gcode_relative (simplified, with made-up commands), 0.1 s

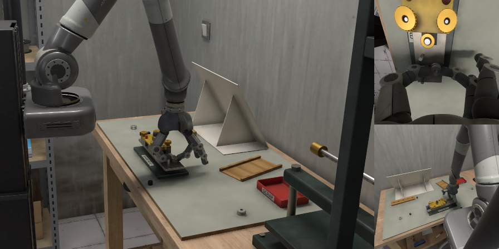R 425 8 60, 1 0 -100, 99 12 1, 17, tips 0 -23 158, 30 97 175, 0 17 160, -30 97 175. Base. Camera 54 -1498 707, 25 91 -32, 97 -25 3

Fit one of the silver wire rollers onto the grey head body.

G91 G1 X0.1 Y0.1 Z-2.2 A0.0 B0.0 C0.0 S13.8
M100 (index) 0.0 4.5 -2.5
M100 (ring) 0.0 4.5 -2.3
